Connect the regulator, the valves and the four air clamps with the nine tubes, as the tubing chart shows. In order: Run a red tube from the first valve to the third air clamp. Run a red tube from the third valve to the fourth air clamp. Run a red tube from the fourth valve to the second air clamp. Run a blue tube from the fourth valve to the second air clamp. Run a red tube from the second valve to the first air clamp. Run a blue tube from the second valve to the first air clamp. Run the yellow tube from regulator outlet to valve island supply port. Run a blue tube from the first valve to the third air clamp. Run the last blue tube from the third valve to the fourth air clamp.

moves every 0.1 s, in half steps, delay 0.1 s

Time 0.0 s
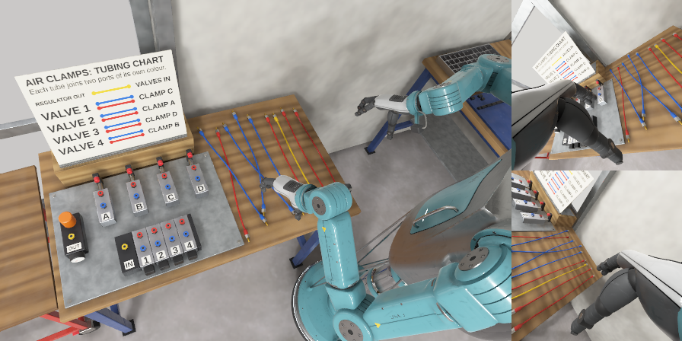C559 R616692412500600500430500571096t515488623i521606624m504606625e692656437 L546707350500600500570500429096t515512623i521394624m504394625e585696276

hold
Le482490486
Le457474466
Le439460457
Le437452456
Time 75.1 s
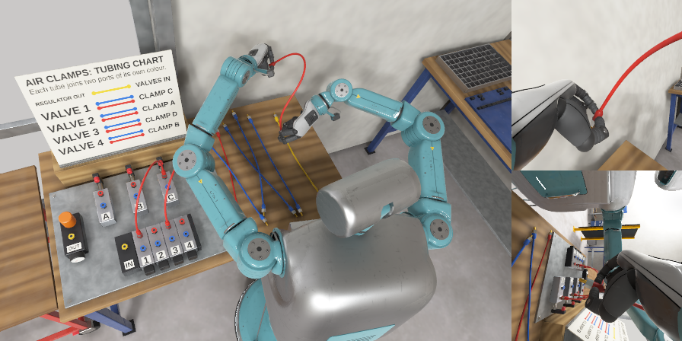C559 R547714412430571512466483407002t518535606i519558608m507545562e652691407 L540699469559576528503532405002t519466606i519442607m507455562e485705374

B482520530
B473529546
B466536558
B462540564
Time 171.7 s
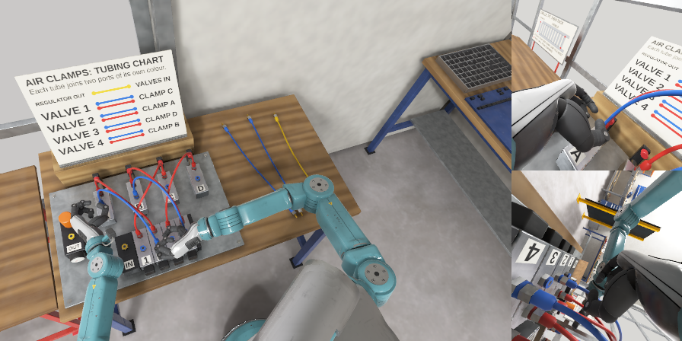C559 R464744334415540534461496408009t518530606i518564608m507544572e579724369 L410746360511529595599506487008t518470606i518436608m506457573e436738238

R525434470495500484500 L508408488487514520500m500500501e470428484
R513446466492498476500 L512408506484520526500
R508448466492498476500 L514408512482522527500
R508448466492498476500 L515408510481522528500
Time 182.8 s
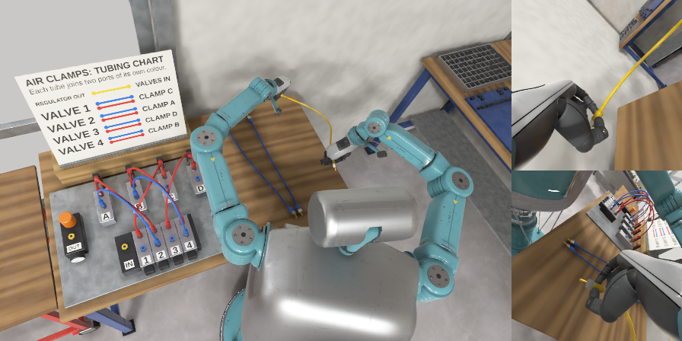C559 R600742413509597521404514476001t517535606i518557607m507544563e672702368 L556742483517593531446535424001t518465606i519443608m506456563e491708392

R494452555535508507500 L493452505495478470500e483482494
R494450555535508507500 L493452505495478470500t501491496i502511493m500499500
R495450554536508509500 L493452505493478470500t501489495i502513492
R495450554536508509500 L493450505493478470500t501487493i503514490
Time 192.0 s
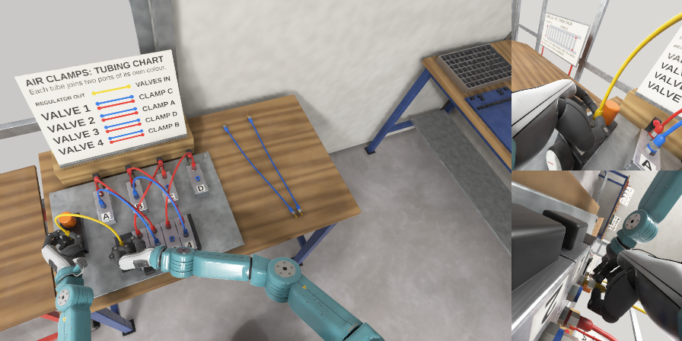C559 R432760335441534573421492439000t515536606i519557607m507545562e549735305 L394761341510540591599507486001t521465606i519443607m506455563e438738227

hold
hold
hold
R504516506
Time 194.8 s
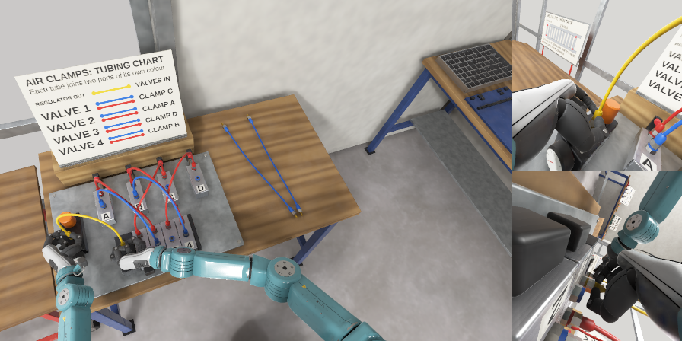C559 R433761335441535573421493439001t517536606i519557608m507545562e550736305 L394762342510540591599506486001t519465606i518443608m506455563e438738227

R502500501t501507496i501493496m499500500 Lt499494497i502508495
R502506501t499500500i499499500m500499501 L498506499t501500500i499500500m500500501
Rt499499500i500501500 Lt501501500i499499500m500500501
R499506502t500499500i500501500 Lt500501500i499498500
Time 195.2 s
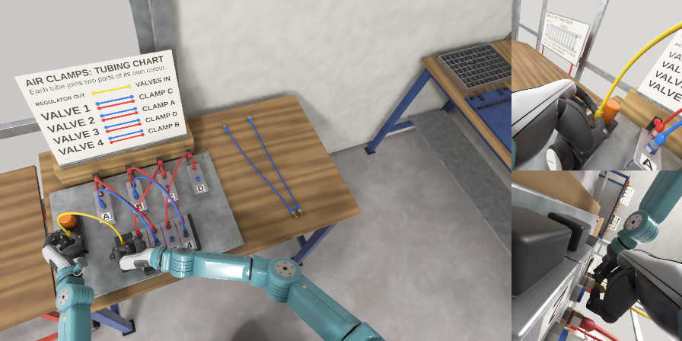C559 R433761335441535573421493439003t516534606i518559608m507545563e550736305 L394762341510540591599506486003t519467606i518441608m506455563e438738227

Rt500498499i500501499 L499506502t500502501i500498500
Rt500497500i500502499 Lt500503501i500497499
Rt500496501i500503499 Lt500503500
Rt500498501 Lt500503499i500498500
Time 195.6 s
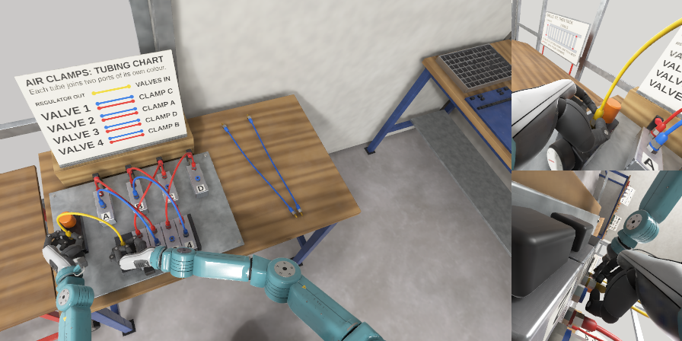C559 R433762335441535573421493439007t516531606i518562607m507545563e550736305 L393763341510541591599506486008t519470607i518439607m506455563e438738227

R503488495t501500500 L500488496t499501499
R508468488m500499504 L498468486t499499500i500499501m500501505e476484476
R517448480i500501501m500499507 L498448474m500502507e462474460
R525432470t501500500m500499509e527506518 L497434462t499499500m500502507e457470448
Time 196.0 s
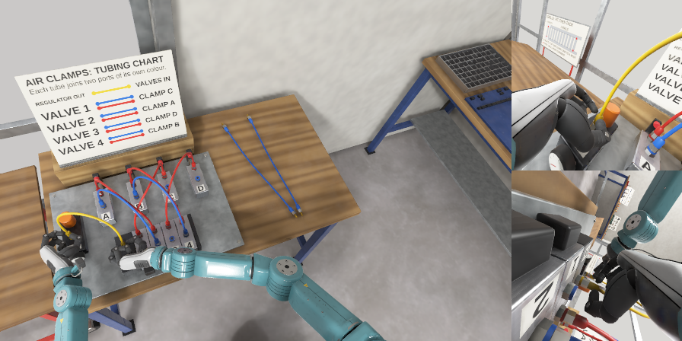C559 R435754332441535573421493439007t517531606i518563608m507543567e553736307 L393755338510540591599506487007t518470606i518438608m506456568e434735223

R533424467t500497500i499503500e530504520 L501424454500504500500t499502500i499497500m500500506e457466440
R541422472m500500505e534494526 L510418449499506502500m500500505e458460433
R553434489i499502500e543488534 L535428455498514504500
R566456516e557490538 L566450469498528508500
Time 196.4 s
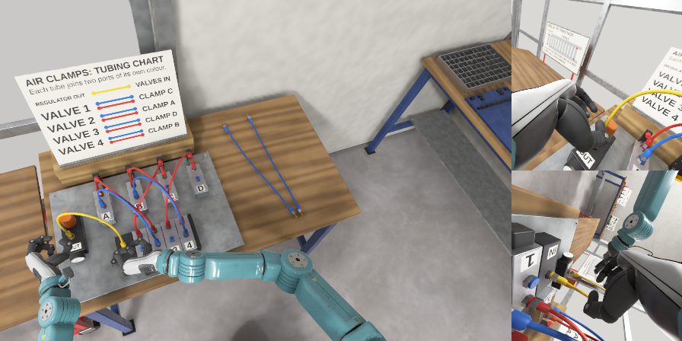C559 R443740327441535573421493439011t517529606i517565607m507543573e560735313 L396740329513541590598508482010t517471606i517435608m506457574e425728209

R574474536e569490540 L590464479496536512500
R576480544e575488538 L599468483495538513500
R576480544e575484534 L601468482496538512500
R576480544e577482529 L600468482496540512500
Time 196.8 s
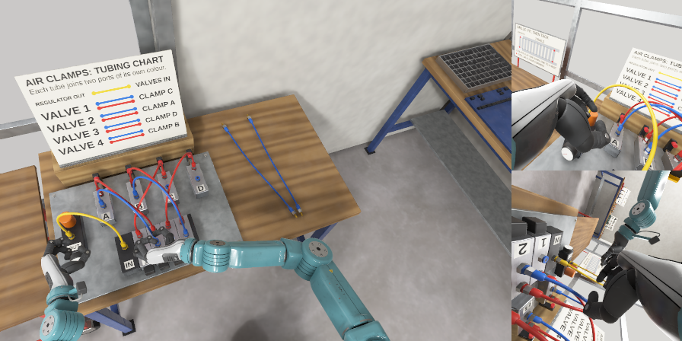C559 R461734336441535573421493439011t517528606i517566608m507543574e576733321 L419733323534546582588516455011t517472606i517435608m506457574e422722201

R576480544t501500500e578478524 L600468482496540512500
R576480544e578476520 L600466484496538512500
R576480544e577474517 L601468482495538513500
R576480544e579472513 L601468482495538513500
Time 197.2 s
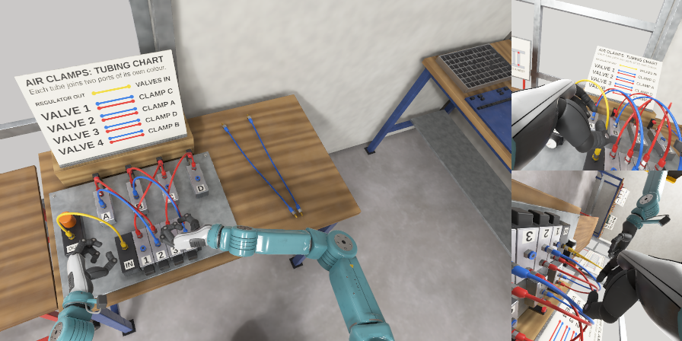C559 R478730346441535573421493439011t518528606i517566608m507543574e592728325 L441726319550552569570522432011t517472606i517435608m506457574e420714198

R576480544e577468508 L599468483496538512500
R576478544e577466504 L600466484496538512500
R577480542e575464498 L601466482496538512500
R577482542 L601468482495538511500
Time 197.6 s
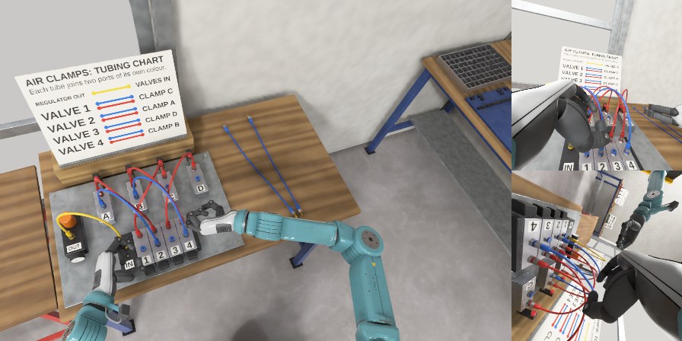C559 R494725354441535573421493439011t518528606i517566608m507543574e609721326 L463719315562559552548525416011t517472606i517435608m506457574e420705200

R576480544 L600466484495538511500
R576480544 L602468485495538513500
R576478544 L602468485495538513500
R577480542 L603468483496538512500
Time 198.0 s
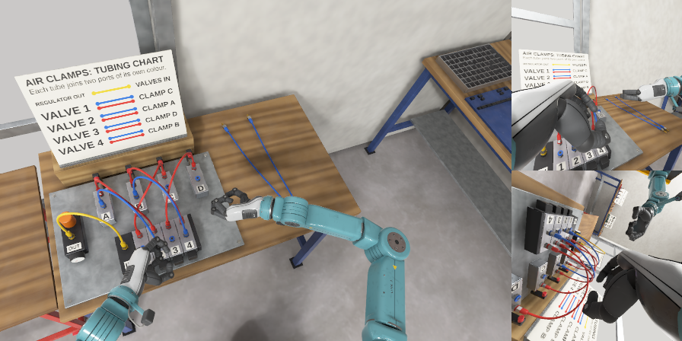C559 R508721363441535573421493439011t518528606i517566608m507543574e623716323 L482713311567565535524525406011t517472606i517435608m506457574e422697207

R560484533 L580474485498530508500
R528492516 L539488493498514504500
L507496499
R498500499
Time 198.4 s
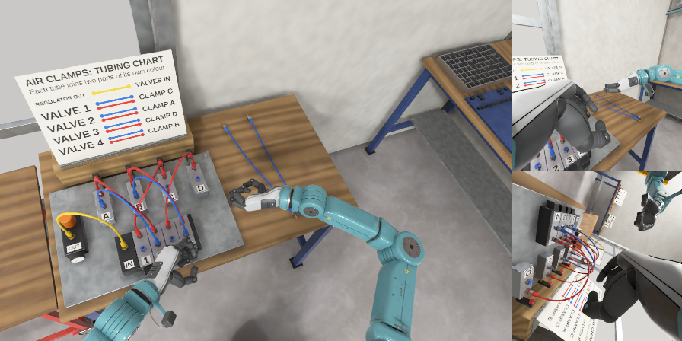C559 R516719367441535573421493439011t518528606i517566608m507543574e628715321 L492710309569568525510524404011t517472606i517435608m506457574e424695212

hold
hold
hold
hold
L500502500
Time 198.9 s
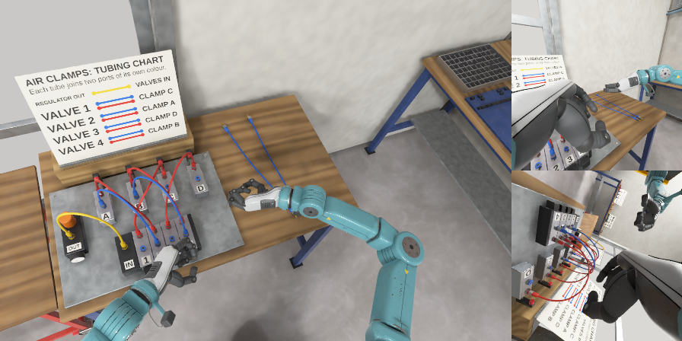C559 R516719367441535573421493439011t518528606i517566608m507543574e628715321 L492710309569568525511524404011t517472606i517435608m506457574e424695212

L500502500
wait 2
B502498500
B507492502
R501502503 B514485504
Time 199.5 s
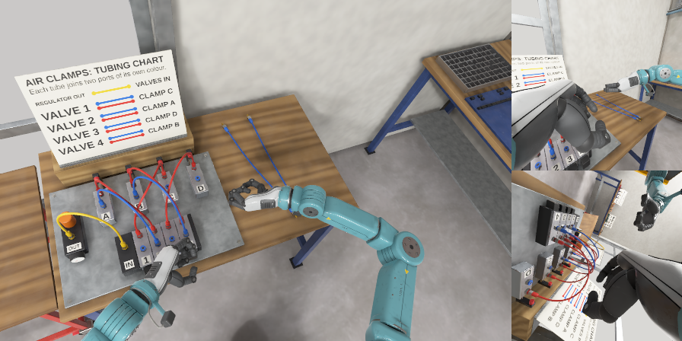C559 R516719367441535573421493439011t518528606i517566608m507543574e628715323 L492710309569568525511525404011t517472606i517435608m506457574e425695213

B521477506
B527469507
B532463509
B536458510
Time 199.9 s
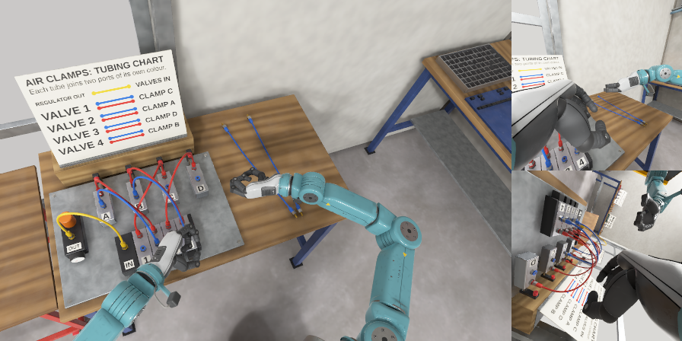C559 R517719381440535572422493438011t518528606i517566608m507543574e630715341 L494710323568568526513525404011t517472606i517435608m506457574e429695227

B540455511
B543452512
B544451512
B543451512
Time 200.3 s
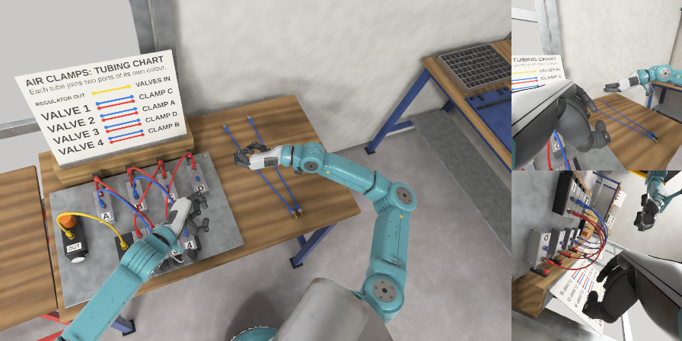C559 R518719410437535569425493435011t518528606i517566608m507543574e633715371 L498710350567568529516524404011t517472606i517435608m506457574e436695249

B542453512
B539456511
B536460510
B531465509
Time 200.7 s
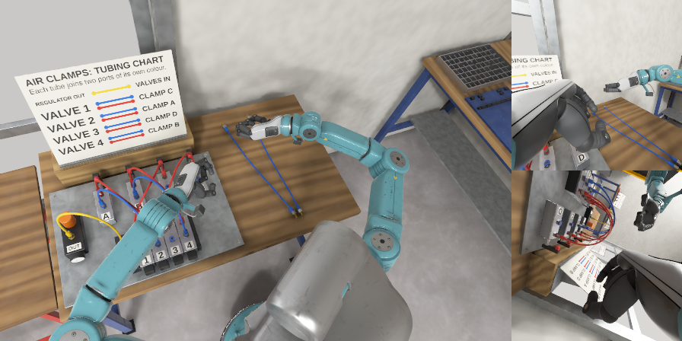C559 R518719434435535567427493432011t518528606i517566608m507543574e634715399 L500710374566568531520524405011t517472606i517435608m506457574e441695271

B526471507
B519478505
B512485504
B505493502
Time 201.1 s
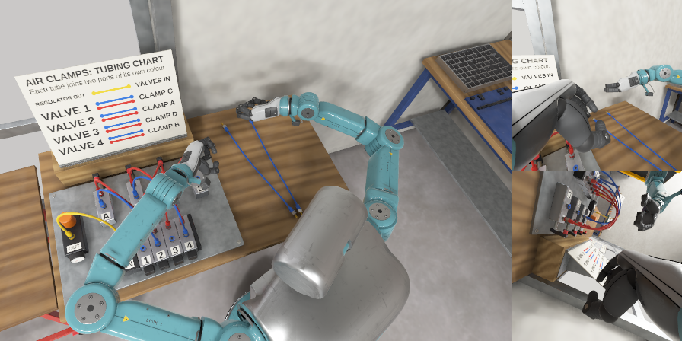C559 R518720446433535566428493431011t518528606i517566608m507543574e634715413 L501710386566568532521524405011t517472606i517435608m506457574e444695282

hold
hold
hold
hold
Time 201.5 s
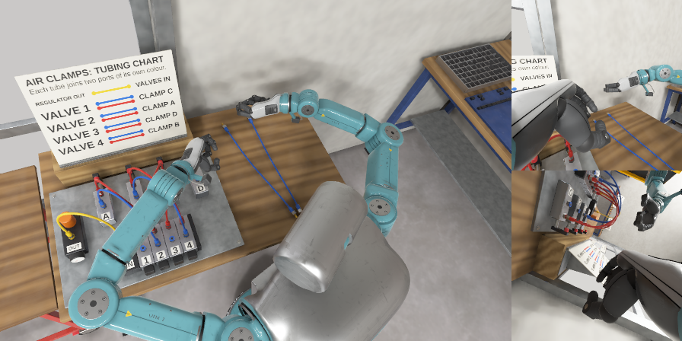C559 R518719446433535566428493431011t518528606i517566608m507543574e634715414 L501710386565568532521524405011t517472606i517435608m506457574e444695282

hold
hold
R495522504494502495500 L528526499498514504500
R490542511489504487500 L556552500495528509500
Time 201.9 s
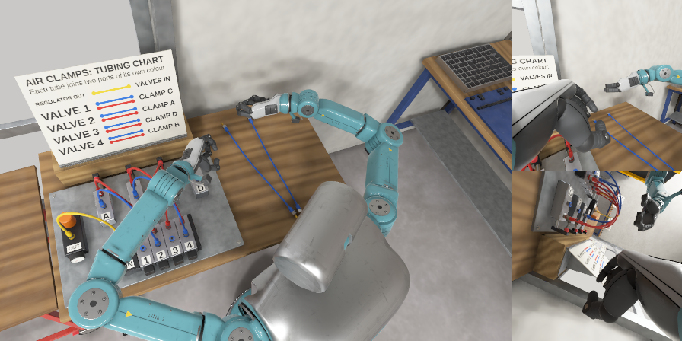C559 R518721447434537566428493431011t518528606i517566608m507543574e634715414 L503712386566569530518524405011t517472606i517435608m506457574e444696283

R488554514486506484500 L570566500495536511500
R489552512486506484500 L570562500495536511500
R488552510485506486500 L571562498495536511500
R489552512485506486500 L571562498496534512500
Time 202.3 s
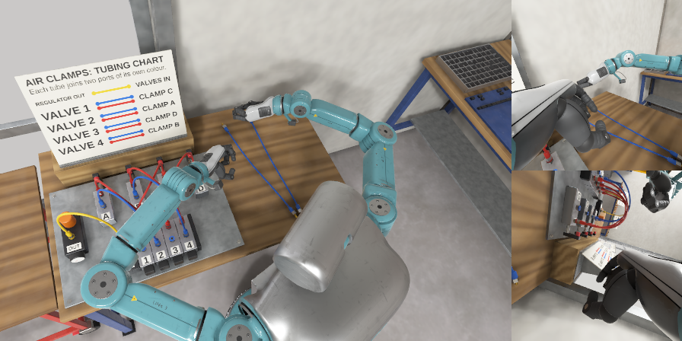C559 R515734450443553563424494436011t518528606i517566608m507543574e628717415 L519728385565576507487520403011t517472606i517435608m506457574e447703295

R488552514486506484500 L571564498496534512500
R489550512486506484500 L569564497495534511500e531526559
R489550512486506484500 L569564497495536511500
R489552512485504486500 L571562498495536511500
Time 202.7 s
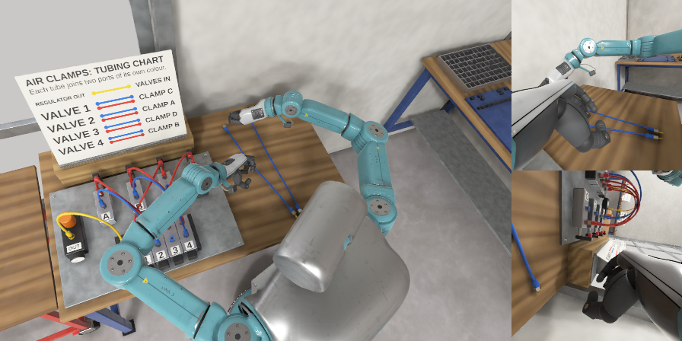C559 R514744452451564559421496439011t518528606i517566608m507543574e622718416 L532740384559580491464516408011t517472606i517435608m506457574e453710307

R488554514485504486500 L571564498495534511500
R488554514486506484500 L571564498495534513500
R489552512488506485500 L572564496495534513500
R489550512488506485500 L573562497496534512500
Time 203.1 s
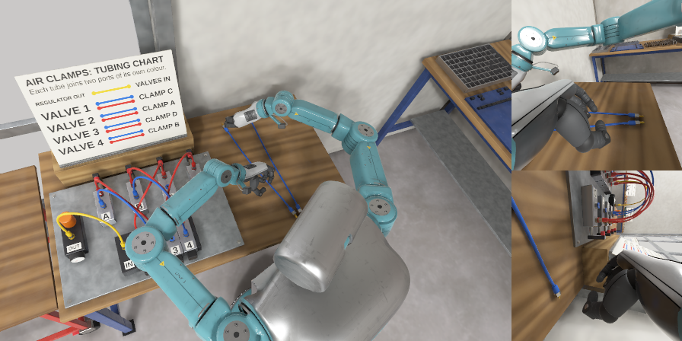C559 R511757455462576553418499442011t518528606i517566608m507543574e614720417 L549755382545585472438507422011t517472606i517435608m506457574e465717320

R488552514486506484500 L573562497495534511500
R486552513485506486500 L572564496495534511500e578522554
R486552513485506486500 L572564496496534512500
R489548512487506486500 L566558498496532512500
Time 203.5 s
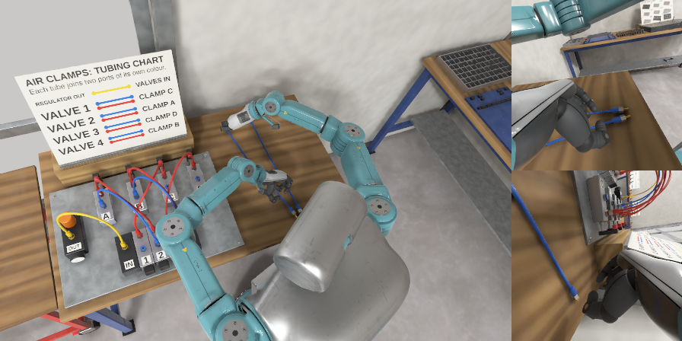C559 R509769457473585545416502446011t518528606i517566608m507543574e604723416 L563769381529586459420499440011t517472606i517435608m506457574e481723331

R494530508494504490500 L542536497498520508500
L516514499
R500500500500500500500
hold
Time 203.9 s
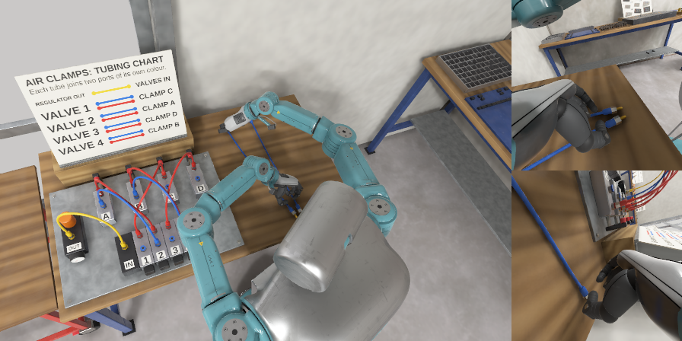C559 R509771458476586544416504446011t518528606i517566608m507543574e599723415 L567772381525587457417496445011t517472606i517435608m506457574e489725335

hold
hold
hold
R499500497
L501500498
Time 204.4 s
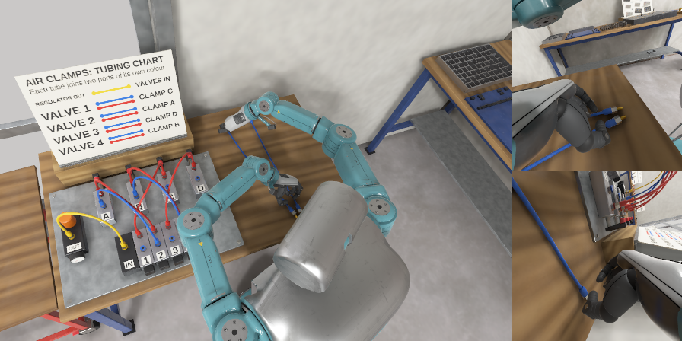C559 R509771458476587544416503446011t518528606i517566608m507543574e600723415 L567772381525587457417496444011t517472606i517435608m506457574e489725334

hold
hold
hold
R494516512500496500500 L503514486498500499500
R488530523500490500500 L507530470
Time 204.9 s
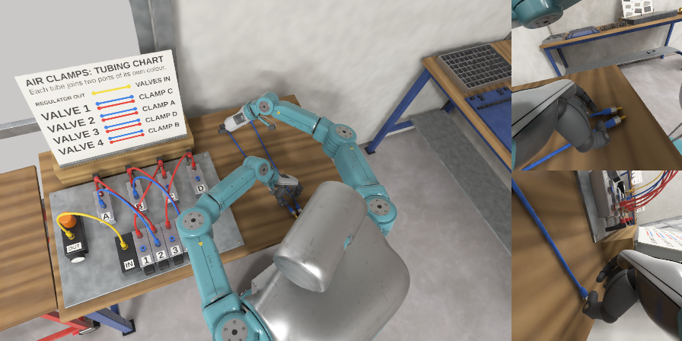C559 R509772458475586544416503446011t518528606i517566608m507543574e598724415 L567772380525587457417496444011t517472606i517435608m506457574e488725334

R485536521500490500500 L504536466
R489528517501492498500 L499530472501498498500e482532482
R495520509 L493522478e484530483
R498512504 L489516487
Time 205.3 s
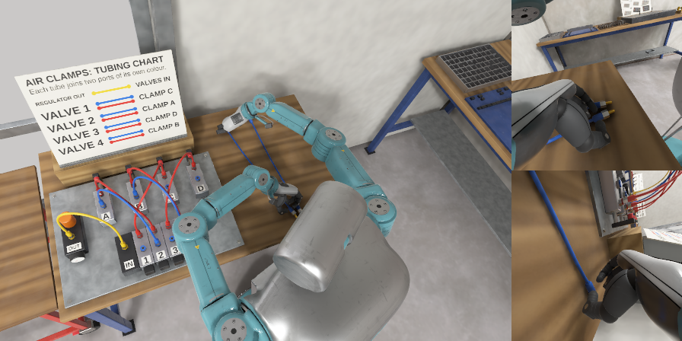C559 R506779462473587542420504441011t518528606i517566608m507543574e589726412 L567779374526586457417497444011t517472606i517435608m506457574e485731331

R500512500 L491514495
R500512500 L500510500
R500508500
hold
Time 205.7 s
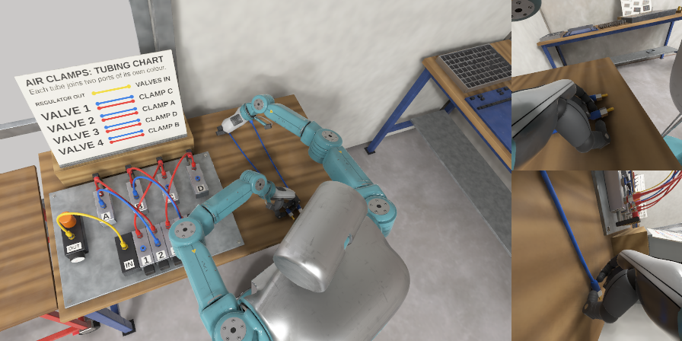C559 R506781462473587542420504441011t518528606i517566608m507543574e588727412 L566781373526586457417497444011t517472606i517435608m506457574e484732330

hold
hold
R500502500499502502500 L505502503499506502500i500499500
R500502500499504502500 L507502504499512502500
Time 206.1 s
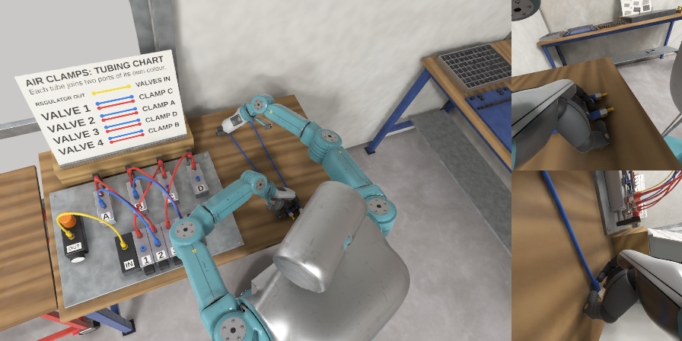C559 R506781462473587542419504441011t518528606i517565608m507543574e588727412 L567781373525586456416497445011t517472606i517435608m506457574e485732330

R500504500 L507502504499510502500i500499500
Rt500503500i500497500 L504504502t500497500i500502500
R500506500t500505500i501495500 L500506500t500495500i500504500
R502508501 L498508499
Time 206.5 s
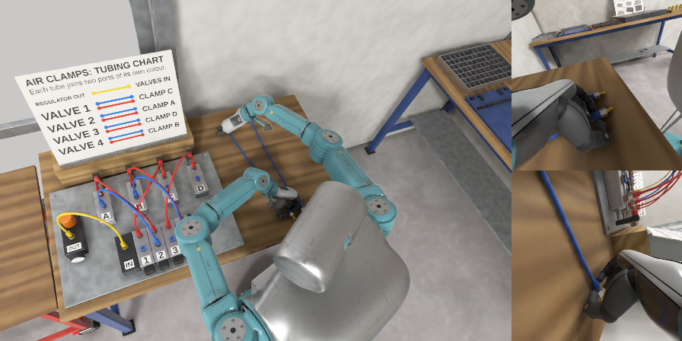C559 R506781462473587542418503442008t518530606i518564607m507543574e589727412 L568781373523586455414496449008t517470607i518436607m506457574e488732331

Ri501496500 Li500504501
Rt500502500i500496501 Lt500498500i500504501
Ri500496501 Li500501501
Rt500502500i500496501 Lt500498500i500498501
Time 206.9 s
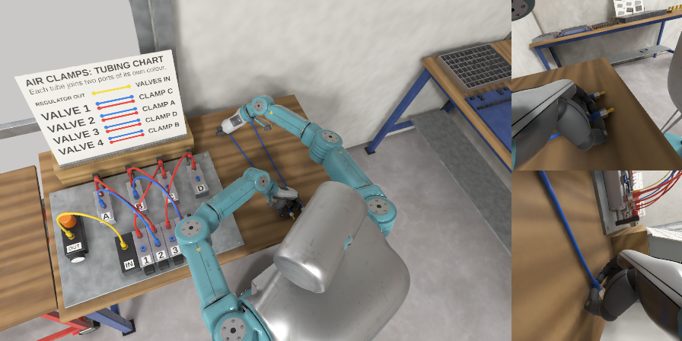C559 R506781462473587542418502442003t518533606i518560607m507543574e589727412 L568781373523586455414497449003t517466607i518440607m506457574e488733331

Rt500502498i500498499 Lt500498498i500503499
R503506504t501510495i502491495m500500498 L497504501t501491494i502511495m500500498
R505494503t502516490i503485490m500500497 L497492501t502484490i503517491m500500497
R504478500t502517490i503484490 L496476503t503482490i504518490m500500497
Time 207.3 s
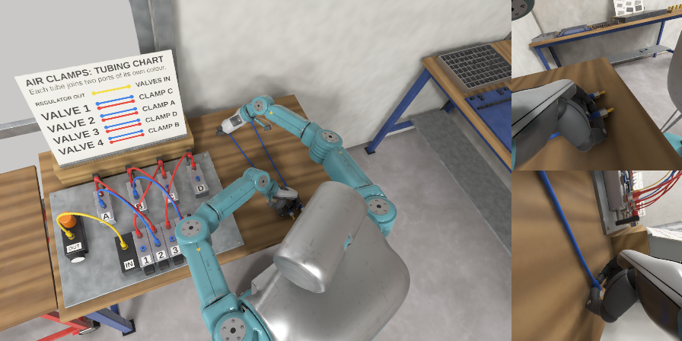C559 R506780462474587542418503442001t518535605i519559607m507543572e589727412 L567780374523586455414496449000t518465605i519442606m507457572e488732331

R504466497i503483490m500500497 L498466504t502484491i503516491m500500497
R502466496t501513494i501487493m500500497 L498466504t502487493i502512494m500500497
R501478498t501508497i500491496m500500497 L498478504t501492496i502508496m500500497
Rt502507497m500500497 Lt501493496i501507496m500500497
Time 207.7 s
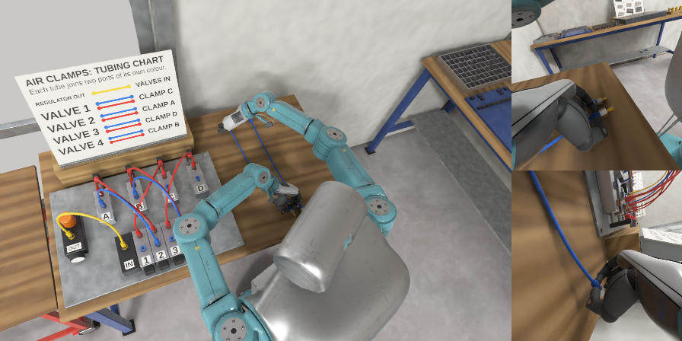C559 R507774462473587542418503442000t517536605i520558608m507543569e592724413 L567775374523587455414496449000t518464606i521442607m507457569e487729332

Rm500500497 Lm500500497
Rm500500497 Lm500500497
hold
R497484496i502492495m500500497 L494486499505500503500m500499497
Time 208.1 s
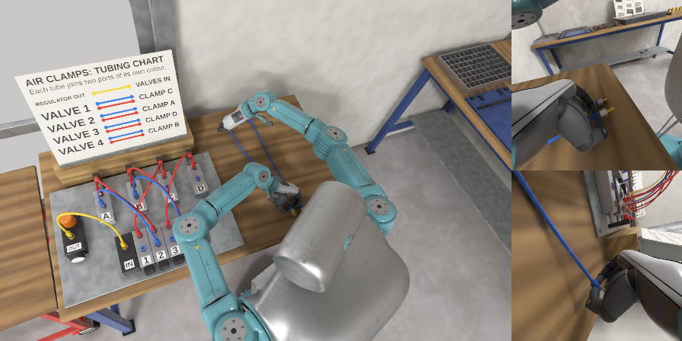C559 R506774461473587542418503442001t518535606i518558608m507543565e592724413 L567775374522587455414496449001t518465606i519442607m507457565e487729332

R489448490500502500500 L475448501513498509500e465450498
R482418482 L452418502521496515500
R477414475500502500500m500502499 L438414502524496519500t501490495i501509496m500499499
R473424470 L429422502526496520500t501488493i501511494
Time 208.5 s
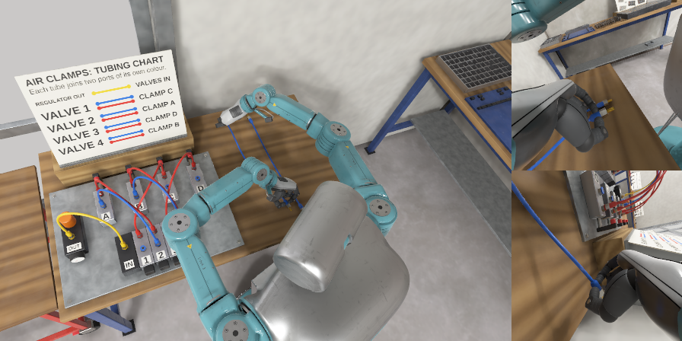C559 R502758457474586543418503443001t518535606i519558608m507544563e593718415 L556759375513595470416494446001t518465606i519443607m507455563e477716330

R470432467 L422428503525496522500t502486492i502512493
R469436464500502500500 L416434502525496522500t502484491i503514492
R468438466 L416436502527496521500t502483490i503516490e450434454
R468438466500502500500 L415438503527496521500t502482489i504516489
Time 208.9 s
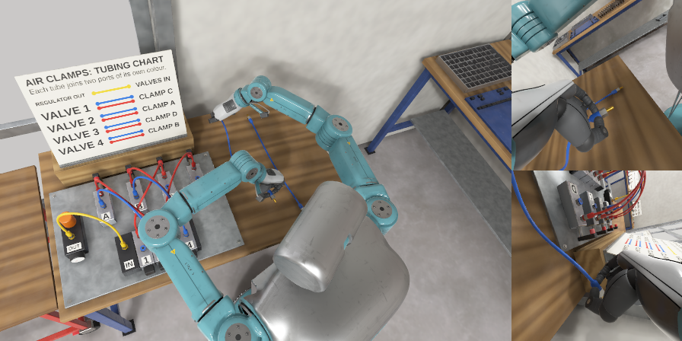C559 R497746451474586543417503444002t518535606i519558607m507545563e591711415 L540747376500599487419493442001t518465605i519443607m507455563e466702322

R467438463 L415438503525496522500t502481489i504518489
R469438464 L415438503525494522500
R468438466500502500500 L416438502527494521500
R468438466 L416438502527496521500
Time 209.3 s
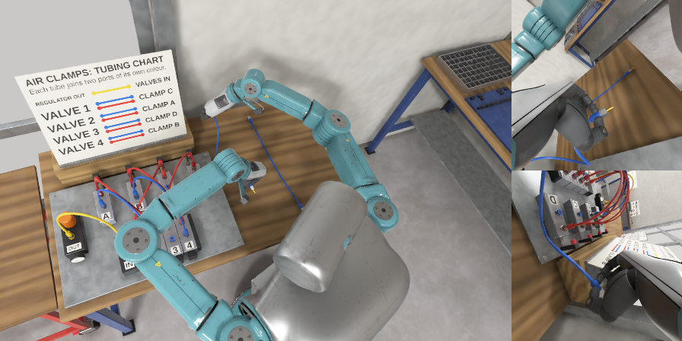C559 R489732443475586544416503446002t518535606i519558607m507545563e585703413 L519732378483598509423493437000t518464605i519443607m507455563e458692311

R466438465500502500500 L417438504525496522500
R468436466 L417440504525494522500
R468438466500502500500 L418440503527496523500i504517489e477470443
R474448468 L429448502524496519500t502486492i503514492m500500499
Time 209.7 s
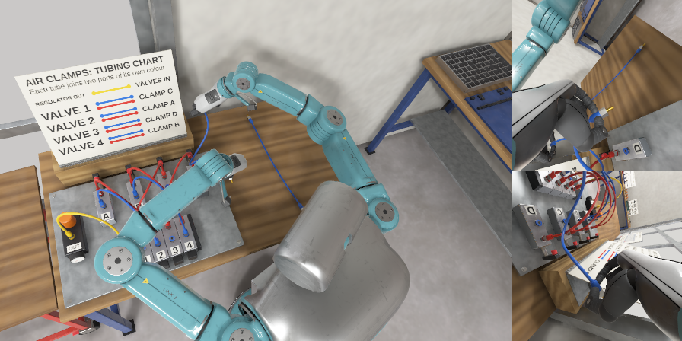C559 R483720436476586544416504446002t518535606i519558607m507545563e578696410 L503720379470592525426493434000t518464605i519443607m507455563e452686300

R487470482 L459472501t501490495i502510495
R497492496 Lt501492496i502508496
L501500503499500502500
hold
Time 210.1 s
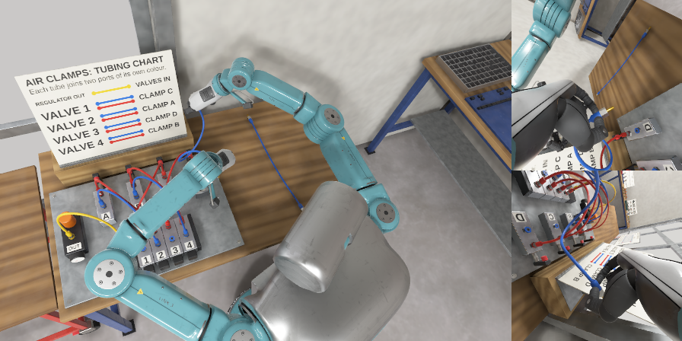C559 R481716434476586544415504447002t518535606i519558607m507545563e576693408 L498717379465589529427494432001t518465606i519443608m507455562e451685296

hold
B499502499
B498507495
B497513491
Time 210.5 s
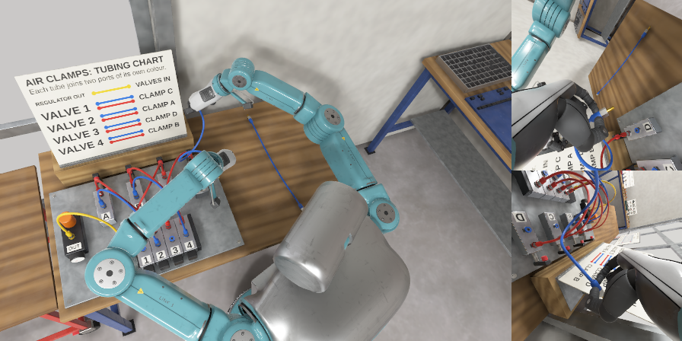C559 R482716434476586544415503448002t518535606i519558607m507545563e577693407 L498717379465589529426493433001t518465606i520443608m507455562e451685296

B496519487
B495525484
R498500499 B494530480
B493535476
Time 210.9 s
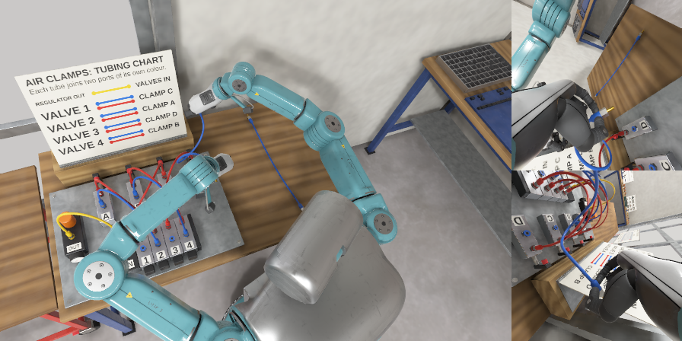C559 R482716429479586546412503452002t518535606i519558607m507545563e576693399 L495717374467589531423493437001t518465606i520443608m507455562e444685294

B491541472
B490546469
B490550466
B490554463
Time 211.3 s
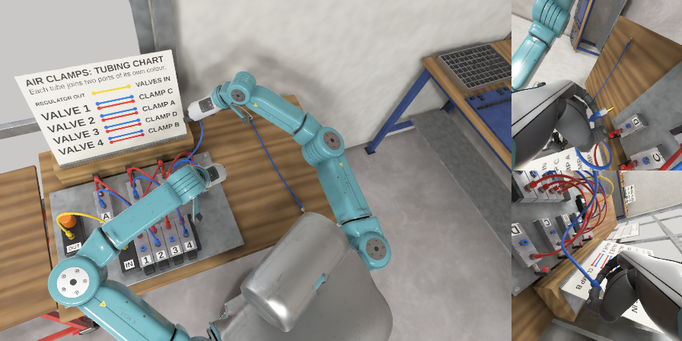C559 R483716423482586547409503460002t518535606i519558607m507545563e573693383 L491717366470589534417493444001t518465606i520443608m507455562e433685291

B489557461
Rt501507497i501491494 B488561459
B488564457
B488566455
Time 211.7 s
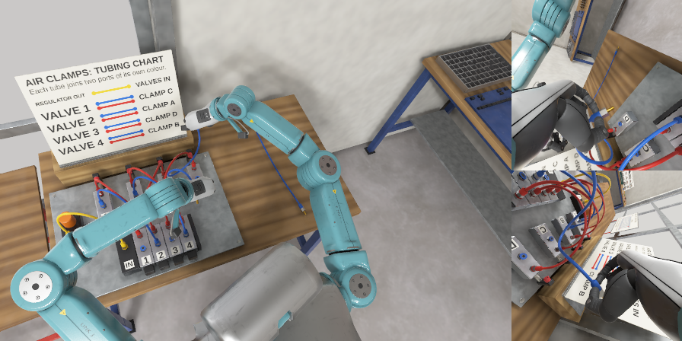C559 R482716412489586549404503473002t518535606i518558607m507545563e567693362 L483717355475589538410493456001t518465606i520443608m507455562e416685289

Li501509494m500500501 B487568454
B487569453
B487570452
B487571452
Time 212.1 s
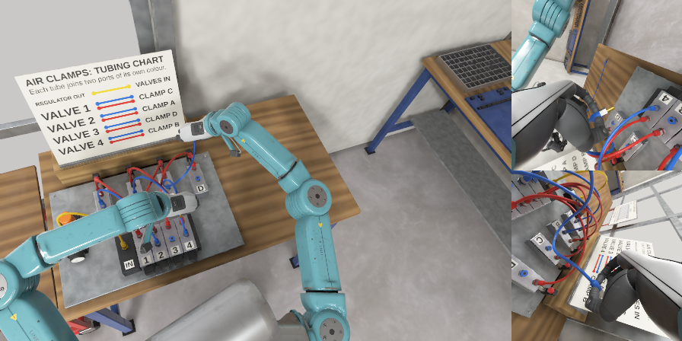C559 R481716402496586550401503486002t518535606i518558607m507545563e557693340 L474717346480589541405493468001t518465606i520443607m507455563e397685289

B487571452
B487570452
B487568453
B487567455
